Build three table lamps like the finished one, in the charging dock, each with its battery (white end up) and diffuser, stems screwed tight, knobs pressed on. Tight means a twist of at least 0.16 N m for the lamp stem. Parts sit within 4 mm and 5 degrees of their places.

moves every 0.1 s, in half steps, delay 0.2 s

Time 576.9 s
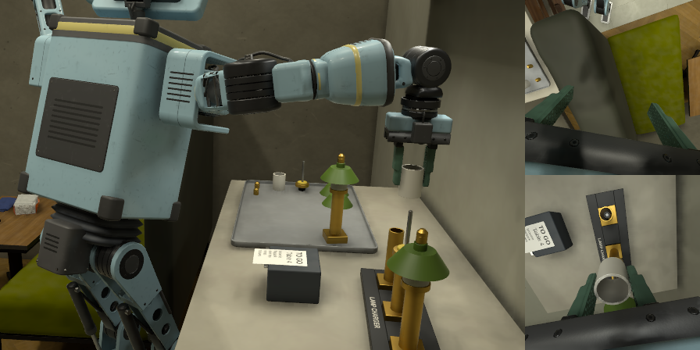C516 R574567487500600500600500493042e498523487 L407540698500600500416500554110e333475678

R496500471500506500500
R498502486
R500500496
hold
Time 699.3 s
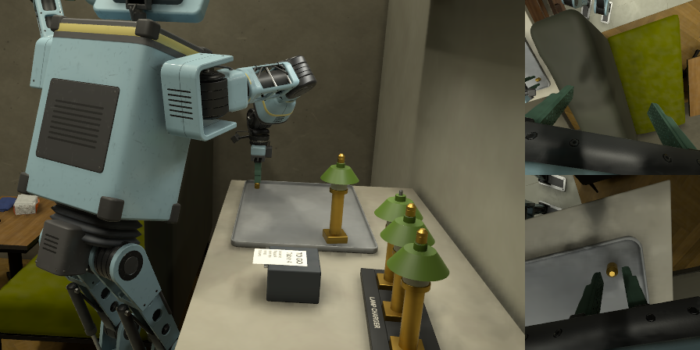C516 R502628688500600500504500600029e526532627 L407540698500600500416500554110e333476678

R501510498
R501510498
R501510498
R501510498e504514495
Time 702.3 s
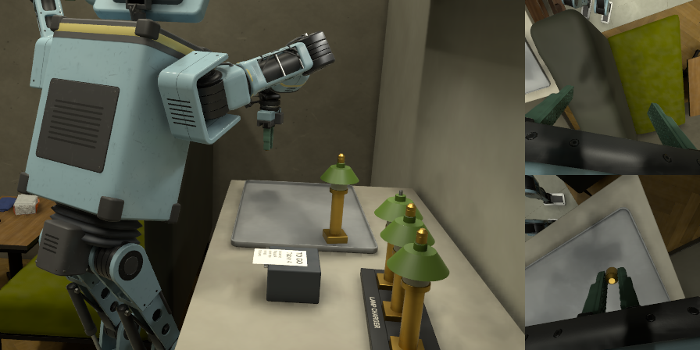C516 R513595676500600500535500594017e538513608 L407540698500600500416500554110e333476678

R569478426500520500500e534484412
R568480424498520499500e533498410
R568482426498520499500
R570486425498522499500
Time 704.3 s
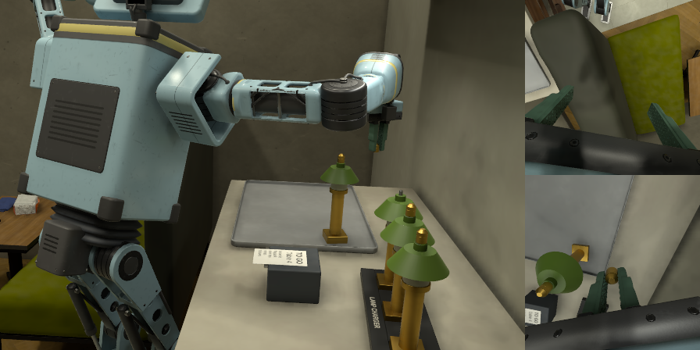C516 R582575590500600501591500542017e544538525 L407540698500600500416500554110e333476678

R501494399498520499500e463532443
R494496398499520502500
R491498396499520502500e453514441
R488500393500522500500e445502439 Le501498498
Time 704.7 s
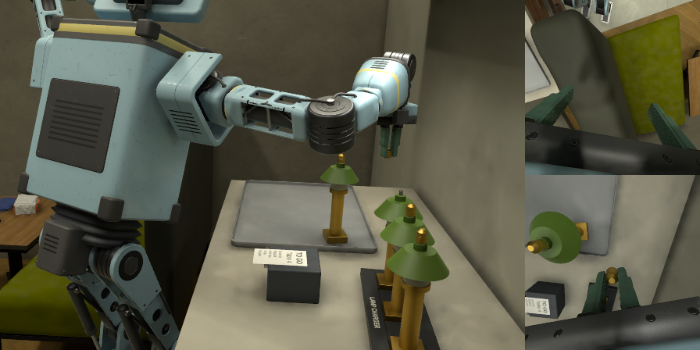C516 R583573568500600501596500528017e536545513 L407540698500600500416500554110e333476678

R485500394498522499500e438490438
R486502397498520499500e438480443
R489500400500520500500e439468450 Le499502502
R491500401500520500500e440460454
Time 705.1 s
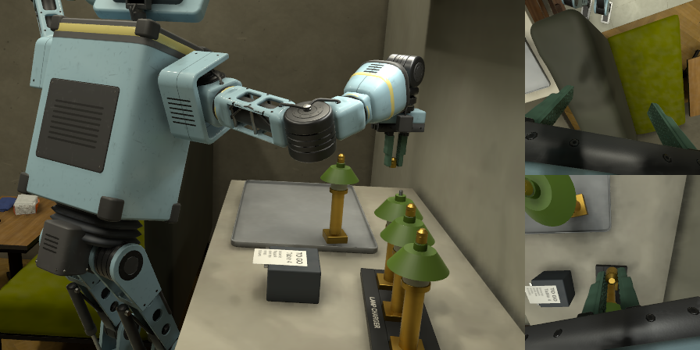C516 R581574545500600500599500513017e523544500 L407540698500600500416500554110e333475678

R488500402500520500500e439454461
R487496408500518500500e443448467
R487498419497514501500e451452477
R492496437498512499500e463460485
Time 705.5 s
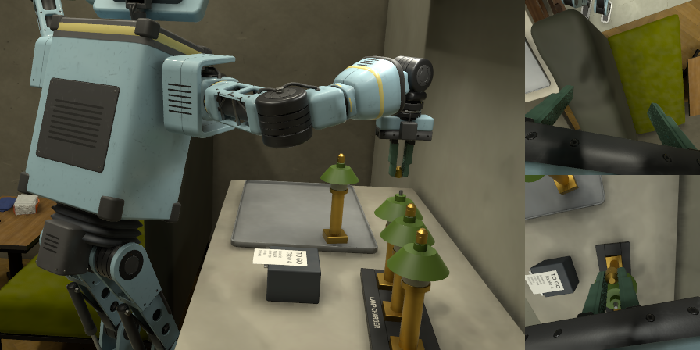C516 R578574524500600500600500498017e511534491 L407540698500600500416500554110e333475678

R495498449500510500500
R496498461500508500500
R497500472500506500500
R498500486
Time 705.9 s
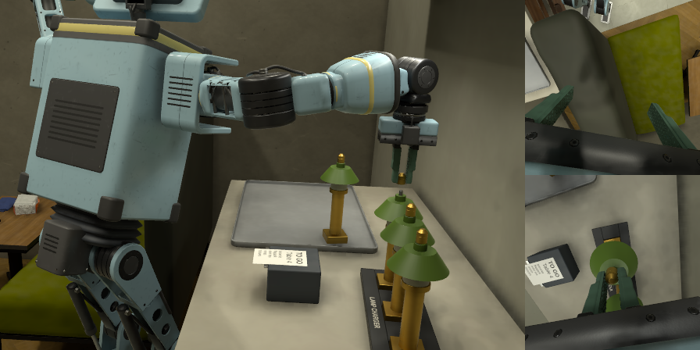C516 R577573513500600500600500491017e504529489 L407540698500600500416500554110e333475678

hold
hold
hold
hold
R500502500
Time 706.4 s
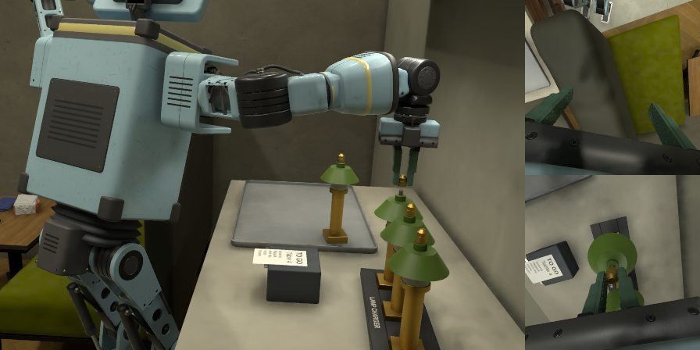C516 R577573511500600500599500489017e504529488 L407540698500600500416500554110e333475678

R502504501
R502504501
R500504500
R500506500
R500506500
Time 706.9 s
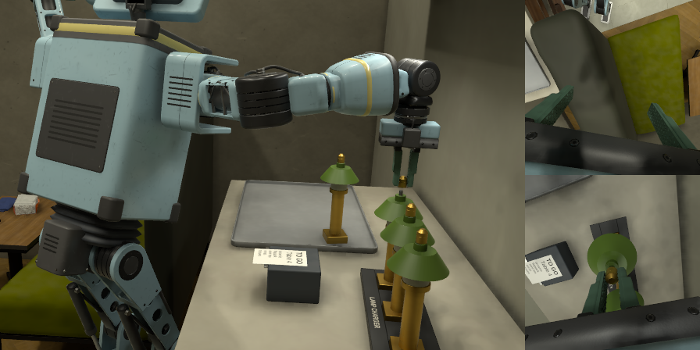C516 R577574511500600500599500489017e504529488 L407540698500600500416500554110e333475678

hold
hold
hold
R498500499
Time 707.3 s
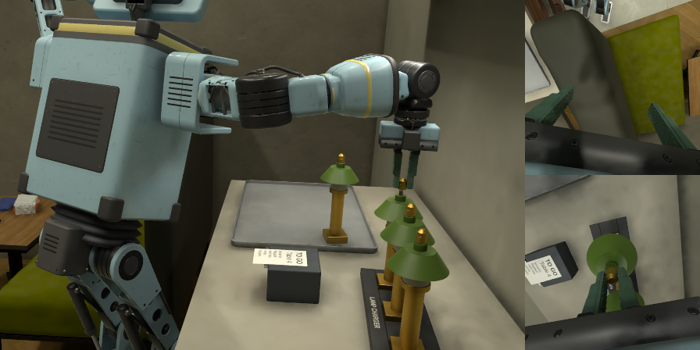C516 R577575511500600500599500489017e504529488 L407540698500600500416500554110e333475678

hold
R498502499
R498504499
hold
R500502500
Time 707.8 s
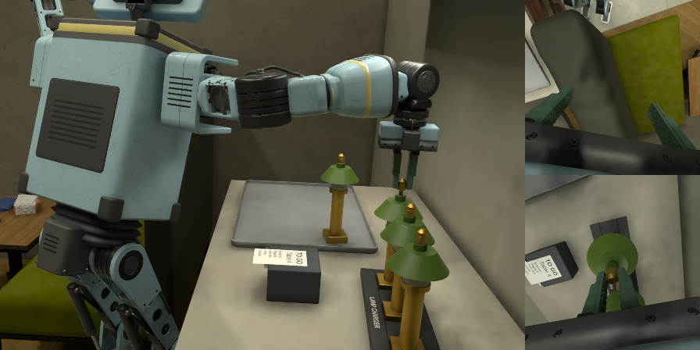C516 R576575511500600500599500489017e503529488 L407540698500600500416500554110e333475678

R500504500
hold
R500502500
R500504500
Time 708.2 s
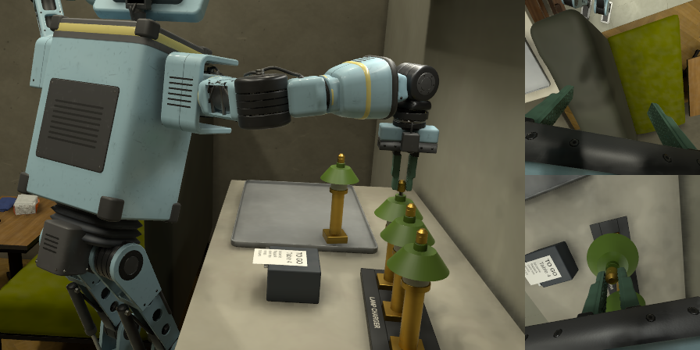C516 R576576511500600500599500489017e503529488 L407540698500600500416500554110e333475678

hold
R500504500
hold
R500502500
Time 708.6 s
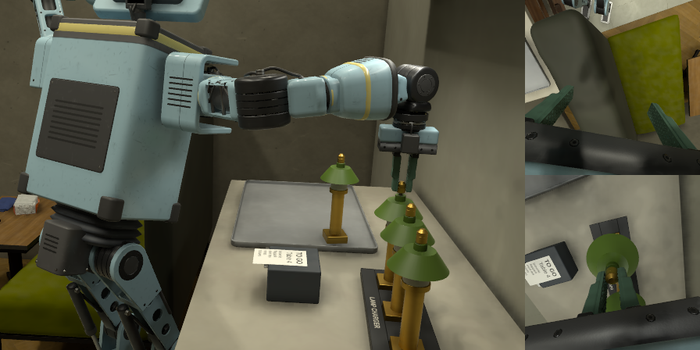C516 R576576511500600500599500489017e503530488 L407540698500600500416500554110e333475678

R500502500
R500504500
R500504500
R500504500
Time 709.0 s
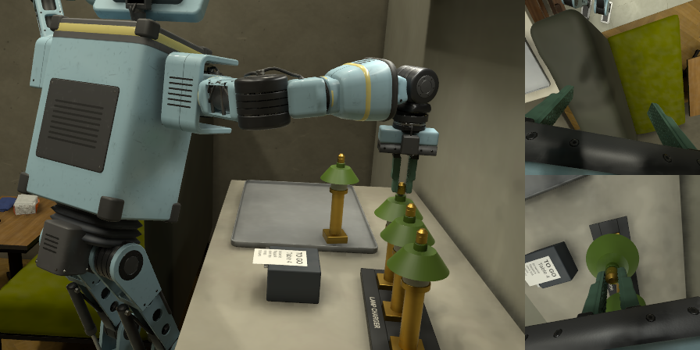C516 R577577511500600500599500489017e503530488 L407540698500600500416500554110e333475678

hold
R498504499
hold
R500504500
hold
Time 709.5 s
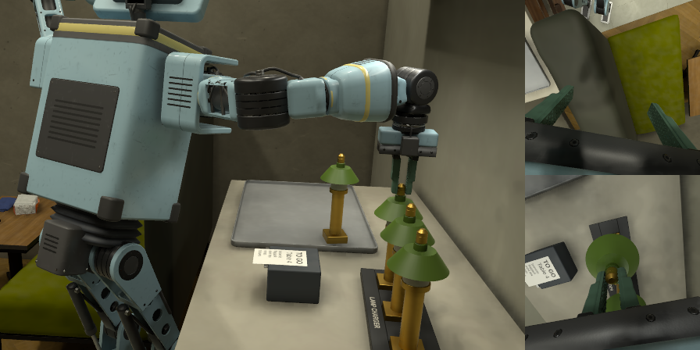C516 R576578511500600500599500489017e503530488 L407540698500600500416500554110e333475678

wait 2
R500500500
R500498500
hold
R498496499
R498494499
R500492500
R500494500
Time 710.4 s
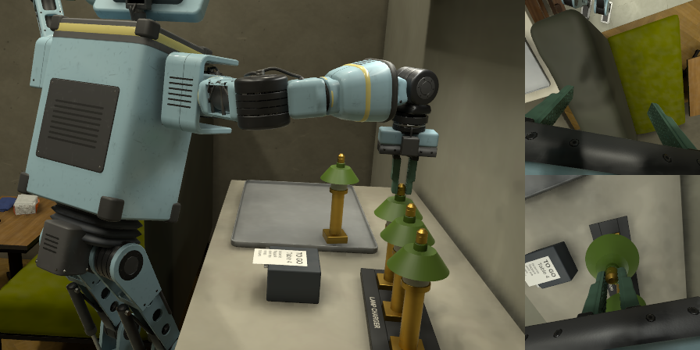C516 R576577511500600500599500489017e503530488 L407540698500600500416500554110e333475678

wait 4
R500500500
R500502500
R500504500
R500504500
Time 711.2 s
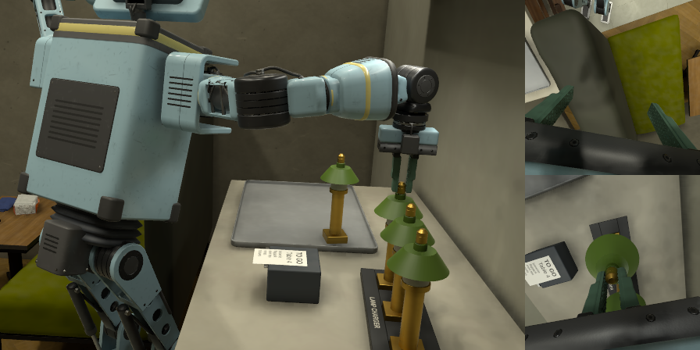C516 R576577511500600500599500489017e503529488 L407540698500600500416500554110e333475678

R500502500
R500502500
R500504500
R500506500
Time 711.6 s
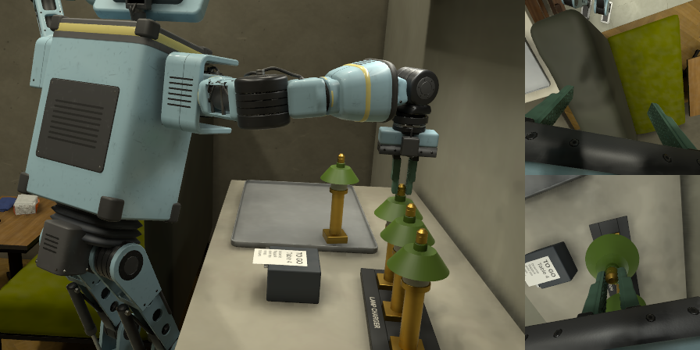C516 R577578511500600500599500489017e503530488 L407540698500600500416500554110e333475678

R500500500
hold
hold
hold
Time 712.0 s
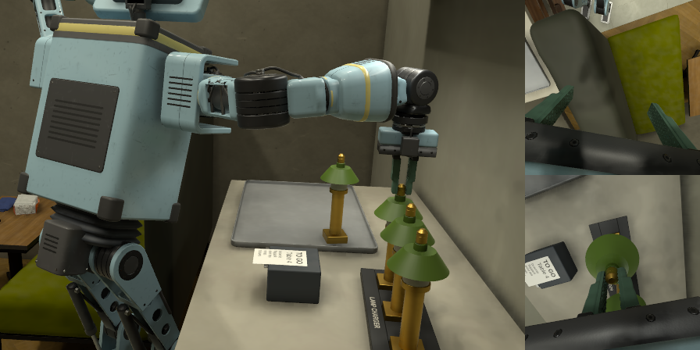C516 R577578511500600500599500489017e503529488 L407540698500600500416500554110e333475678

hold
hold
R500500500500500500517
hold
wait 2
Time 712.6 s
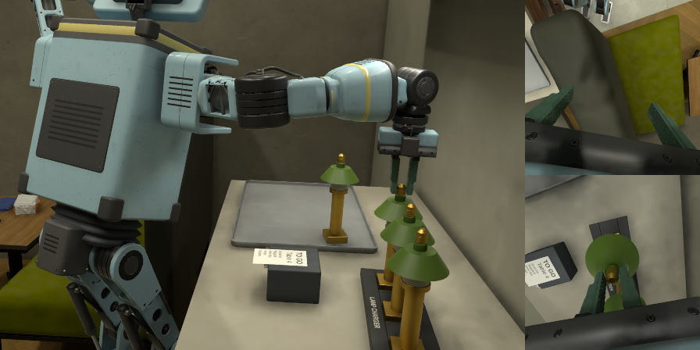C516 R577578511500600500599500489034e503529488 L407540698500600500416500554110e333475678

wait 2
R500488500500500500504
R500474500500500500511
R497458501
R491448500500500500513
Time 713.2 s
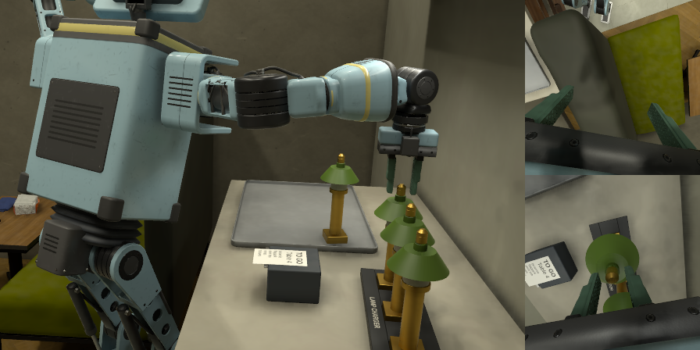C516 R577576511500600500599500489044e503529488 L407540698500600500416500554110e333475678

R472442507500494500500
R452442517500488500516e464466492
R431456525500480500500
R417472527500474500516
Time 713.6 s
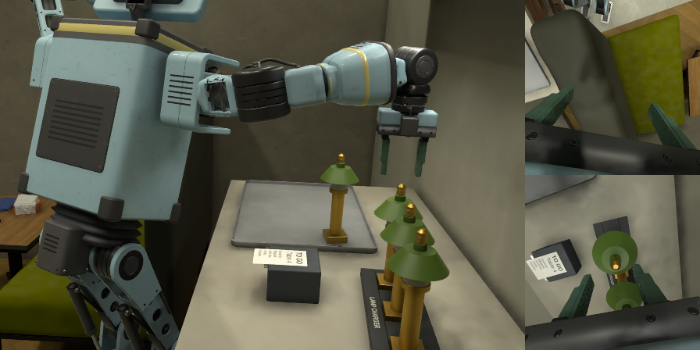C516 R573565512500600500600500492065e499523487 L408540698500600500416500554110e333475678

R411480529500472500500
R415484531502474501511
R425486529502476501500
R434486524502478501508
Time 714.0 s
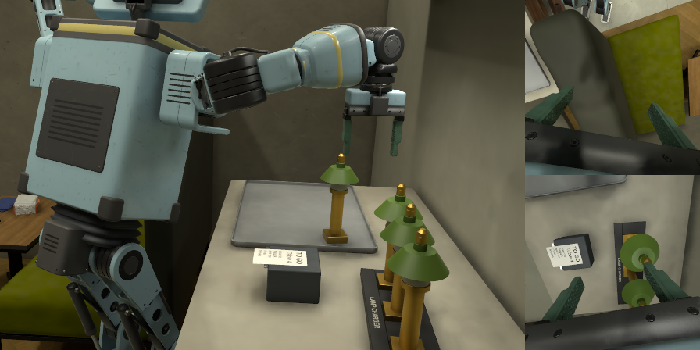C516 R555558518501600500599499511095e486522484 L407540698500600500416500554110e333475678

R444486520501482503500e470514493
R453488516499486502503e485528493
R465492513500490500500e494532495
R473496510502492501500e497528497
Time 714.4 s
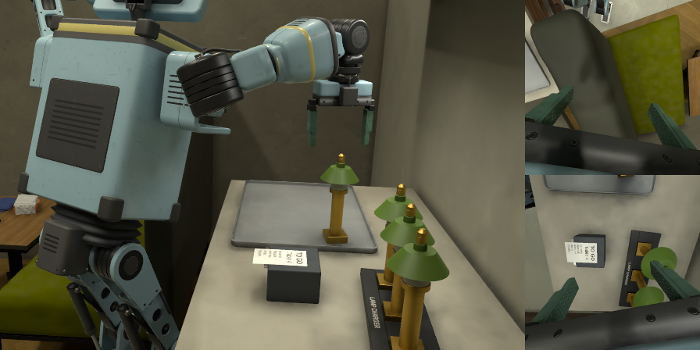C516 R541555523501600500597499525109e479525483 L407540698500600500416500554110e333475678

R485498504
hold
hold
hold
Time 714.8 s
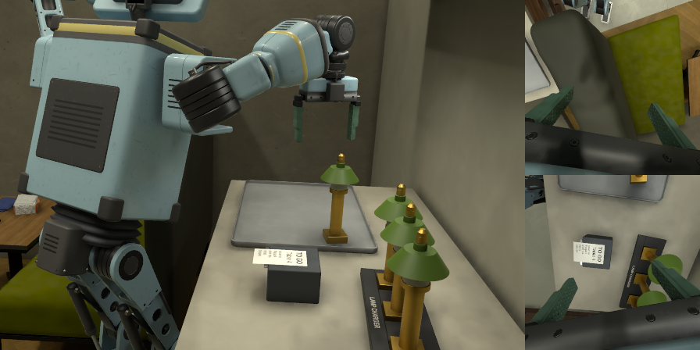C516 R537554524501600500595499530109e479529482 L407540698500600500416500554110e333475678

hold
hold
hold
hold
